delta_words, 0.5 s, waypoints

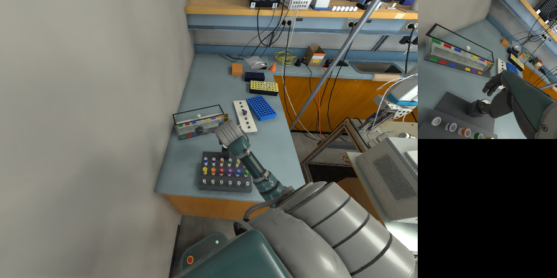R 58 579 422, -2 100 4, 11 -4 99, 21, tips 15 28 125, 23 65 125, 6 64 125, -10 40 66, -22 39 60. Base. Head -29 54. Camera 742, 0 81 59, 100 0 0

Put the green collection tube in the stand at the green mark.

R right 44 down 39 near 80 ccw 3 close 1t500500500i500500500m500500500r500500499l500500500 B500500500
